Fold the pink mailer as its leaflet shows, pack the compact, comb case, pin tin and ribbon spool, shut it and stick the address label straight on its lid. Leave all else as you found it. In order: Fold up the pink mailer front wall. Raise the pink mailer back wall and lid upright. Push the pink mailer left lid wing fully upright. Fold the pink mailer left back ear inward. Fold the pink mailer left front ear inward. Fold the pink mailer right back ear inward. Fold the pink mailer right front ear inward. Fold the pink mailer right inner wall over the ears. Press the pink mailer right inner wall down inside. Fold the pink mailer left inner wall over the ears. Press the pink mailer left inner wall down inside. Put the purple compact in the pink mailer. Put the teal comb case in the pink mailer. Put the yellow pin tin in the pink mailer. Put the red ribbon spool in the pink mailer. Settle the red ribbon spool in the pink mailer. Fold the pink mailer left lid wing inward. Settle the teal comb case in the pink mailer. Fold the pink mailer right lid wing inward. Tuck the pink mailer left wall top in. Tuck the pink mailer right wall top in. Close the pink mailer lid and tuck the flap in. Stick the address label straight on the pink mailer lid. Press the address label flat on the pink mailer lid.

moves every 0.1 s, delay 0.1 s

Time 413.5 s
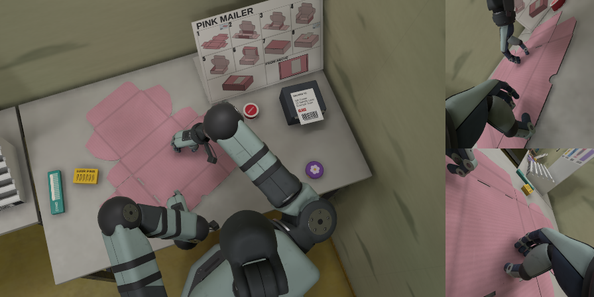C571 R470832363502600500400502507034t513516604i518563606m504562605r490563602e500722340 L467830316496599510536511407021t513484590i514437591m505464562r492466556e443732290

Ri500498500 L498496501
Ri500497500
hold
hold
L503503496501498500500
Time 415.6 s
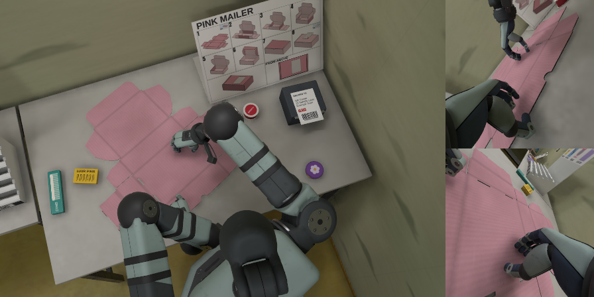C571 R470832363502600500400502507033t513516604i518562605m504562605r490563602e500722340 L469834313494599513542514411021t513484590i514437591m505464562r492466556e452739294

L500502499
hold
L500501499
hold
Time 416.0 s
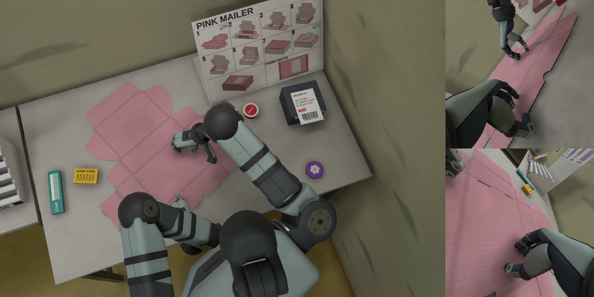C571 R470832363502600500400502507033t513516604i518562605m504562605r490563602e500722340 L469834313494599513542514411021t513484590i514437591m505464562r492466556e452740294

hold
L501500499
hold
Ri500496499 Le497503500
L501500499500503501500
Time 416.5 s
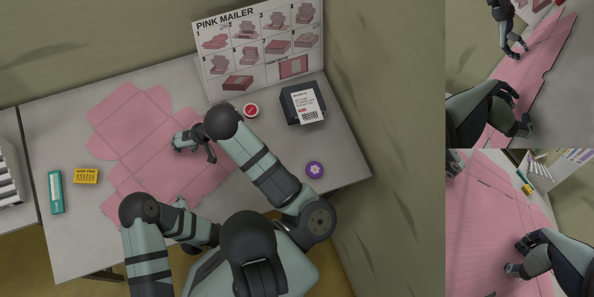C571 R470832363502600500400502507033t513516604i518562605m504562605r490563602e500722340 L469835313494599513542514410021t513484590i514437591m505464562r492466556e452740294

L502501499500506501500
R504506498i500495500 L503502499500507500500
L502502500500507500500
L501501500
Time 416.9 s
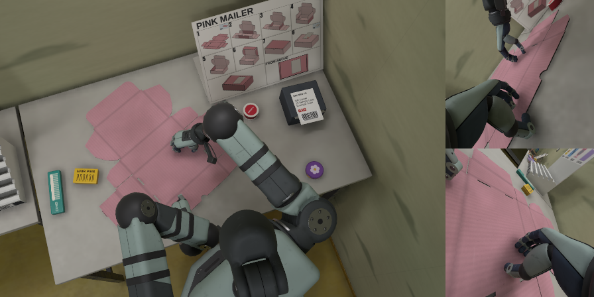C571 R470832363502600500400502507033t513516604i517562605m504562605r490563602e500722341 L470835313495599513535514407021t513484590i514437591m505464562r492466556e449740293

hold
L501499499
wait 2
Ri501495500 L501501499
hold
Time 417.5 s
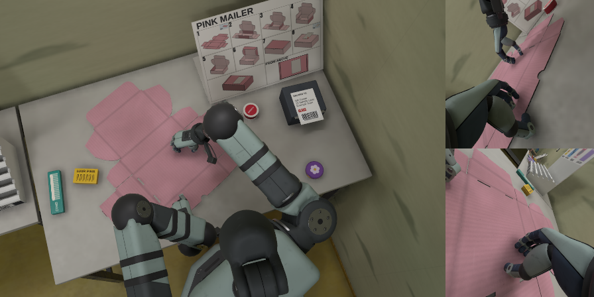C571 R470832363502600500400502507033t513516604i517562605m504562605r490563602e500722341 L470836314495599513533514407021t513484590i514437591m505464562r492466556e449740293

L500501499
L500502499
hold
R504507498 L501502499t501501501
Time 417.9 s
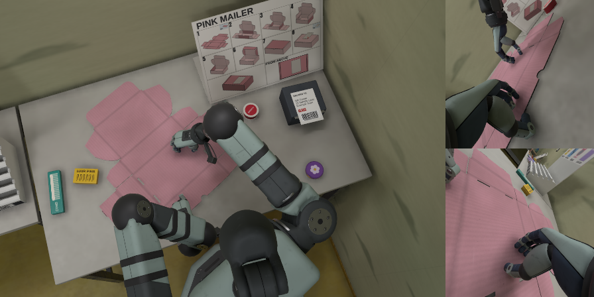C571 R470832363502600500400502507033t513516604i518562605m504562605r490563602e500722341 L470836313495599513533514407020t513483589i514437591m505464562r492466556e449741293

hold
hold
Lt501502502
Ri500496500
hold
Lt502503502
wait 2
Lt502503502i503505502
Li503506500
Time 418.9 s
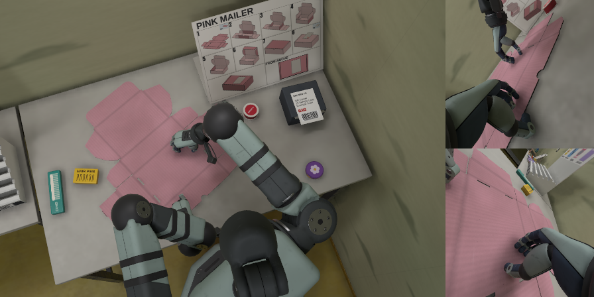C571 R469832363502600500400502507033t513516604i518562605m504562605r490563602e500722341 L470836313495599513532514406020t513484590i514438592m505464562r492466556e448741293

Li503509497
Ri500497500 L501502499i502509496
Li502509496
Li501508495
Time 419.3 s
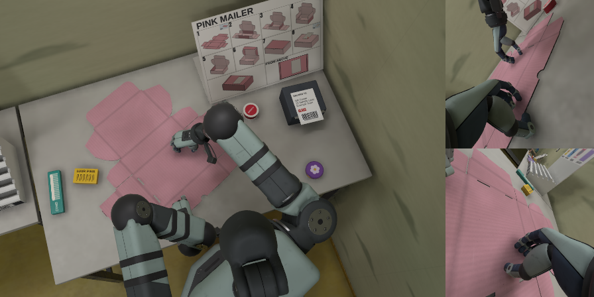C571 R469832363502600500400502507033t513516604i518562605m504562605r490563602e500722341 L470836313495599513532514406014t513484590i518449589m505464562r492466556e448740293

Li500508495
R504506498 Li499507494
Li499506495
Li500506496
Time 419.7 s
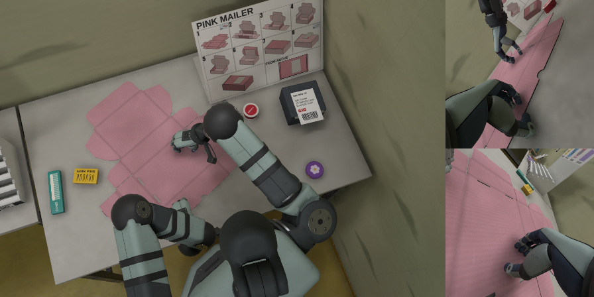C571 R470832363502600500400502507033t513516604i517562605m504562605r490563602e500722341 L470836313495599513532514406010t513484590i518458581m505464562r492466556e448740293

Li499506497
Li499505497
L501502499500500500500i499505496
L501502499498500499500i500505496
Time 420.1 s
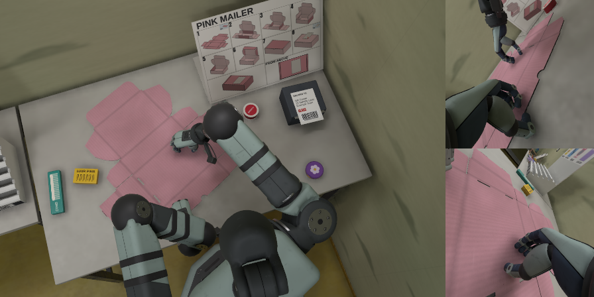C571 R470832363502600500400502507033t513516604i517562605m504562605r490563602e500722341 L470836313495599513532514406006t513484590i517465577m505464562r492466556e448740293

L500502499496499498500t501503502i500505496
L500502499494498497500i500505496
Ri501498499 L499502499494498497500i500505496
L500502499494498497500i500504496
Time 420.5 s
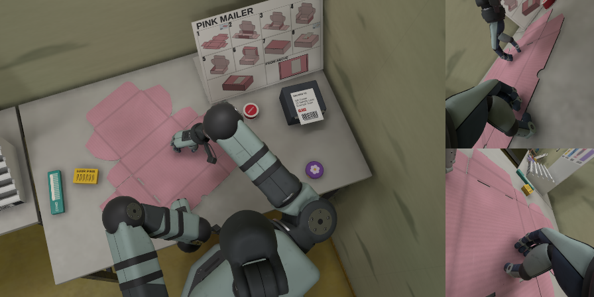C571 R470832363502600500400502507033t513516604i517562605m504562605r490563602e500722341 L470836313498600506535506406003t514484591i517472572m505464562r492466556e443738291

L500502499494499498500
R504506498i501497500 L500501499494499498500
L499501499494498497500
Rm499500501 L500501499496499498500
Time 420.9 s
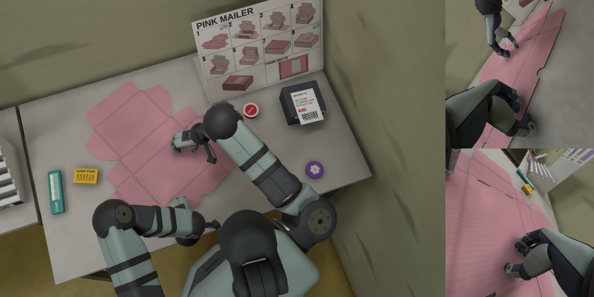C571 R470832363502600500400502507033t513516604i518562605m504562605r490563602e500722341 L470837313502600497537496407003t514485591i517474570m505464562r492466556e438736289

Ri500497501
hold
L501501499
R504507498
L500501499
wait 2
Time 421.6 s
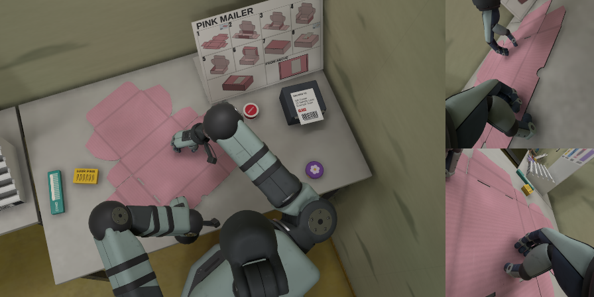C571 R470832363502600500400502507033t513516604i518562606m503562605r490563602e500722341 L470837313502600495537495407003t514485592i517474570m505464562r492466556e438736288

Rm500501500
L499501500
Ri501498500 L498501501
L498501501
L498501501
R504506498 L498501502
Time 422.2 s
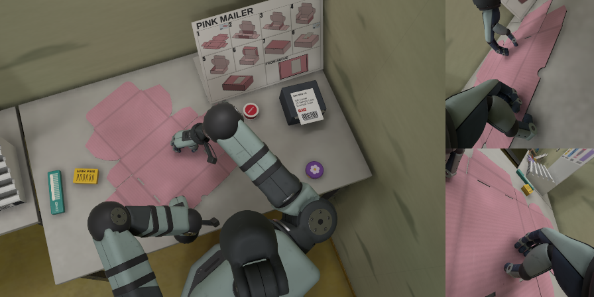C571 R470832363502600500400502507033t513516604i518562605m503562605r490563602e500722341 L469837314502600495537495407005t515487592i517474570m505464562r492466556e437736288

L497501502
R504507498
L498501501
L498501502
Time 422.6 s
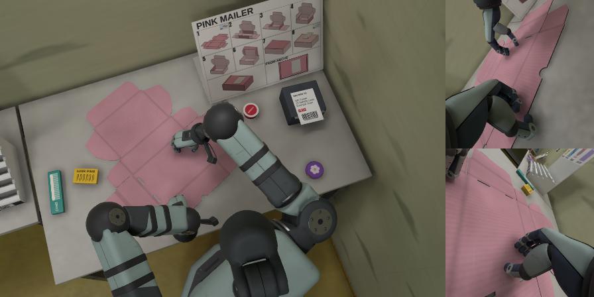C571 R470832363502600500400502507034t513516604i518562605m503562605r490563602e500722341 L469837314502600495537495407005t515487592i517474570m505464562r492466556e436736288

R504506498 L497501502
Ri500497500 L497501502
Rm501500500 L497501502
R503507498
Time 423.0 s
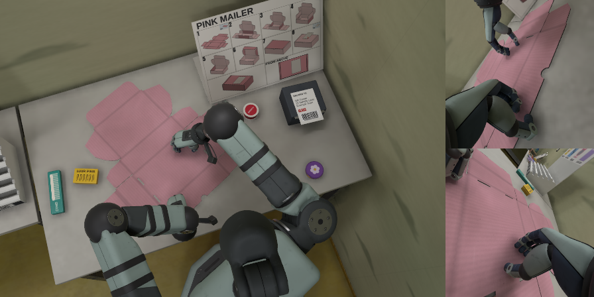C571 R470832363502600500400502507034t513516604i518563605m503563605r490563602e500722341 L468837315502600495537494407006t515487592i517474570m505464562r492466556e435736287

L497501502
hold
Rm499500500 L498501501
hold
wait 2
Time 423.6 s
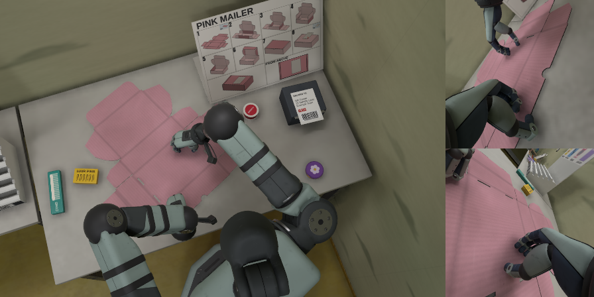C571 R470832363502600500400502507033t513516604i518562605m503562605r490563602e500722341 L468836315502600495537494407006t516488592i517474570m505464562r492466556e435735287

Rm500499500 L498500501
L498500502
L497501502
L497501503
L497500503
Rm500501500 L496500503
L496500503
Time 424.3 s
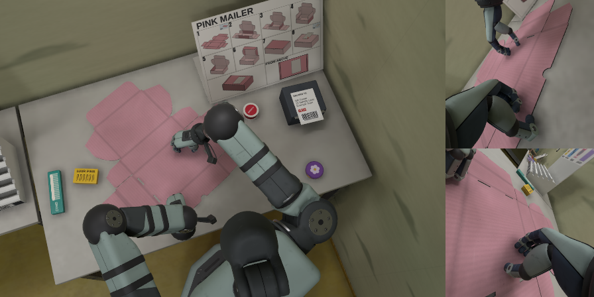C571 R470832363502600500400502507033t513516604i518562605m503562605r490563602e500723341 L467836315502600495537494407007t516489593i517474570m505464562r492466556e435735287

L496500503
L497500503
hold
hold
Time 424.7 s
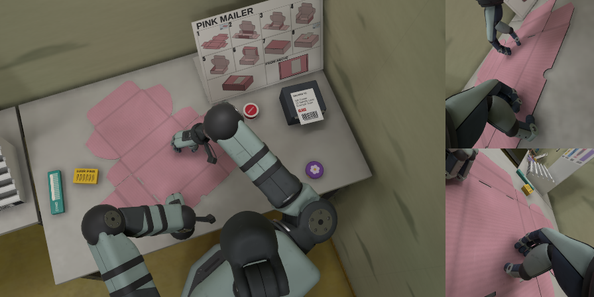C571 R470832363502600500400502507033t513516604i518561605m503562605r490563602e500723341 L467836316502600495537494407007t516489593i517474570m505464562r492466556e434735286

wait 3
Ri501499500 L499500501
L498499503
hold
L498498503
Rm501500501 L499497502
L499496502
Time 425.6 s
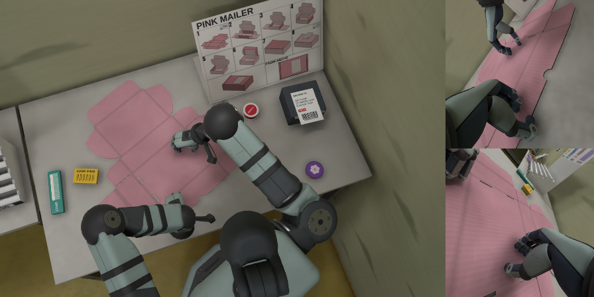C571 R470832363502600500400502507033t513516604i518561605m503562605r490563602e500722341 L466836316502600495537494407008t516489593i517474569m505464562r492466556e434735286

Ri500500501 L498495502
L498495502
L499495502
Ri500501500 L499495502
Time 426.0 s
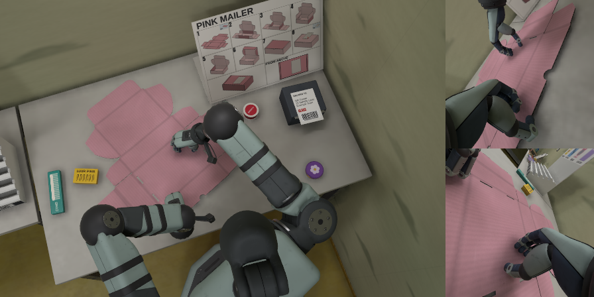C571 R470832363502600500400502507033t513516604i518561605m504562605r490563602e500722341 L466834316502600495537495407008t515489593i517474570m505464562r492466556e434733286

L498495502
L498495502
Rm500500501 L499494502
Ri500501501 L500494503
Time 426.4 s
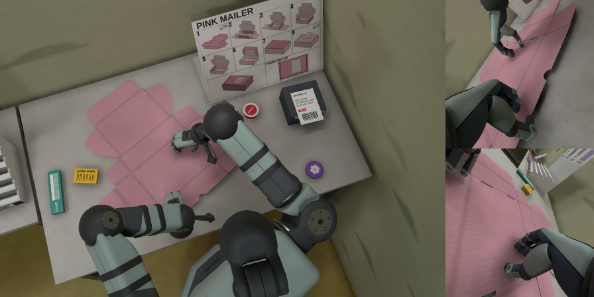C571 R470832363502600500400502507033t513516604i518561605m504562605r490563602e500722341 L466833316502600495537495407007t515489593i517474570m505464562r492466556e434732286

L500495503
Rm499501501
hold
Ri501502500
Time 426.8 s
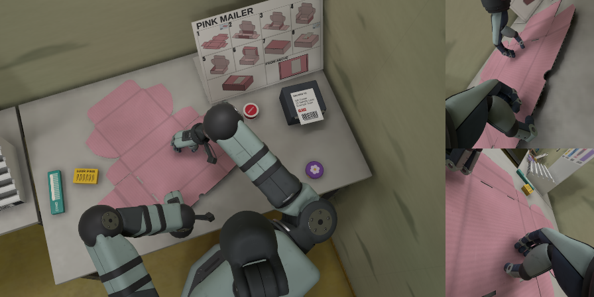C571 R470832363502600500400502507033t513516604i518562605m503562605r490563602e500722341 L466832316502600495537495407007t515489593i517474570m505464562r492466556e434731285

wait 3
R504508498i501502501
R504509498
R504510498
hold
Rm500501501
Ri501503501
hold
hold
L498495502
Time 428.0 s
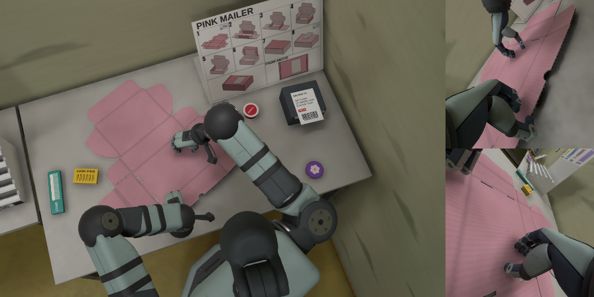C571 R470832363501600500400501507033t513516604i518561605m503562605r490563602e500723341 L466832316502600495537495407007t514489593i517474570m505464562r492466556e434731285

L496491503500499500500
Ri501504501 L496490504
L496490504
L495490505
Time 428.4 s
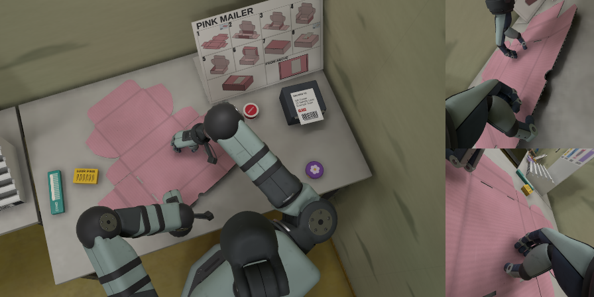C571 R470832363501600500400501507033t513516604i518561605m503562605r490563602e500723341 L465830317502600495537494407007t515489594i517474570m505464562r492466556e433729284

L495490505
R504510498 L495490506
L495489507
L494490507
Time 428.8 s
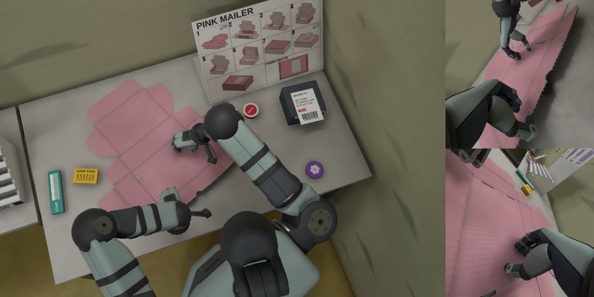C571 R470832363501600500400501507033t513516604i518562605m503562605r490563602e500723341 L463826318502600495537494407007t515489594i517474570m505464562r492466556e431726282

L495492507
L494493507
L494492507
L493493508
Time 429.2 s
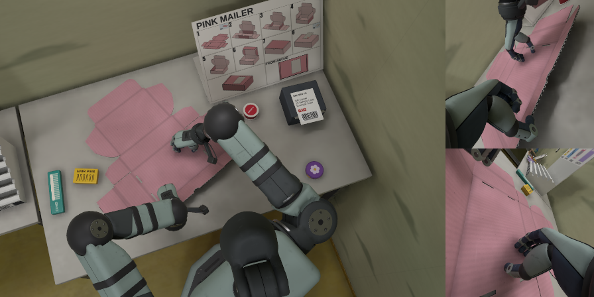C571 R470832363501600500400501507033t513516604i518562605m503562605r490563602e500723341 L461824320502600495537494407008t515489594i517474570m505464562r492466556e430724280

L492494508
L492495508
L492496508
L492497508
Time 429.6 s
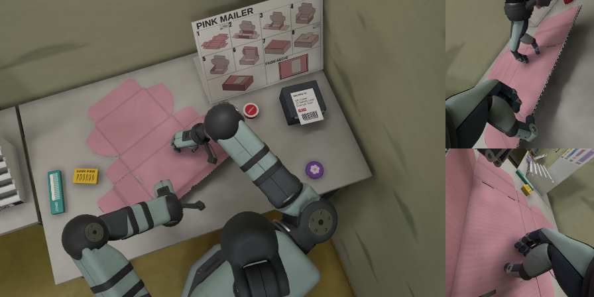C571 R470832363501600500400501507034t513516604i518562605m503563605r490563602e500723341 L459822323502600495537494407008t516489593i517474570m505464562r492466556e428723278

L491498509
Ri500503501 L490499509
L490500508
L491501508
